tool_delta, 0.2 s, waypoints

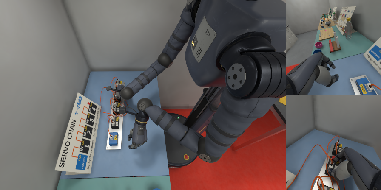R -168 771 556, -41 91 2, 1 -1 100, 5, tips 15 32 124, 16 60 126, 6 45 63, -10 44 55, -22 42 51. L -52 701 205, -40 91 -7, -17 1 99, 10, tips 15 -29 124, 15 -64 125, 6 -44 74, -10 -40 66, -21 -39 60. Base. Camera 1560, 2 81 59, 100 -2 0

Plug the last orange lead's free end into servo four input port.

R500500501500500500495t500503499i500496499m500500500r500500500l501500500 L500500500500500500517t500516500i499484500m500501500r500500500l500500500 B500500500
